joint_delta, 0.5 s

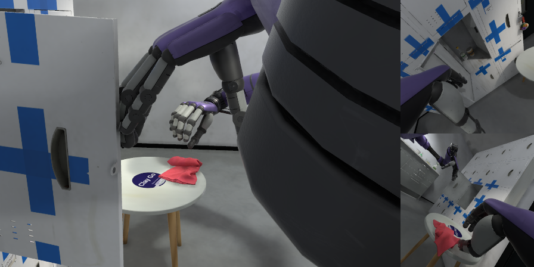R joints 17 77 -23 60 -5 79 62, 639 -787 498, 39 56 -73, 41 61 68, 46, tips 26 46 217, 37 118 219, 7 118 219, -22 119 213, -48 123 191. L joints 113 17 -74 121 -115 109 -86, 662 3 815, 0 0 -100, -100 0 0, 168, tips 26 18 216, 37 -182 218, 7 -183 219, -22 -184 213, -49 -181 180. Torso joints 130. Camera 681 562 1010, -6 -94 -33, -100 5 6

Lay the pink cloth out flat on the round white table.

R359506470469725551353504t500498500i500502500m500502500r500502500l500502500 L501500500501499501502500
